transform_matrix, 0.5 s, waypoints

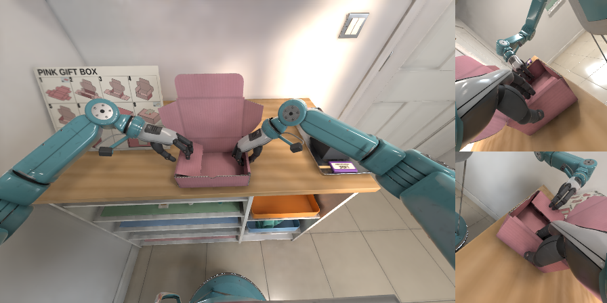R 496 -87 31, 0 0 -100, 4 100 0, 3, tips 15 44 123, 21 62 124, 4 63 121. L 494 139 73, 1 -29 -96, 1 96 -29, 38, tips 16 -21 124, 21 -73 125, 4 -74 124. Base. Camera 164 -4 452, 67 -3 -74, -4 -100 0
right matrix: -0.999 0.039 0.002 0.496 0.039 0.999 0.001 -0.087 -0.002 0.002 -1.000 0.031; gripper: 0.003; thumb: 0.015 0.044 0.123; index: 0.021 0.062 0.124; middle: 0.004 0.063 0.121
left matrix: -1.000 0.015 0.006 0.494 0.012 0.956 -0.293 0.139 -0.010 -0.293 -0.956 0.073; gripper: 0.038; thumb: 0.016 -0.021 0.124; index: 0.021 -0.073 0.125; middle: 0.004 -0.074 0.124
base: 0.000 0.000 0.000

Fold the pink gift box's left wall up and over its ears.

right matrix: -0.999 0.039 -0.003 0.496 0.039 0.999 -0.003 -0.087 0.003 -0.003 -1.000 0.026; gripper: 0.000; thumb: 0.018 0.068 0.111; index: 0.020 0.048 0.118; middle: 0.005 0.052 0.116
left matrix: -1.000 0.012 -0.004 0.493 0.013 0.979 -0.206 0.142 0.001 -0.206 -0.979 0.060; gripper: 0.035; thumb: 0.015 -0.020 0.124; index: 0.021 -0.071 0.125; middle: 0.004 -0.072 0.126
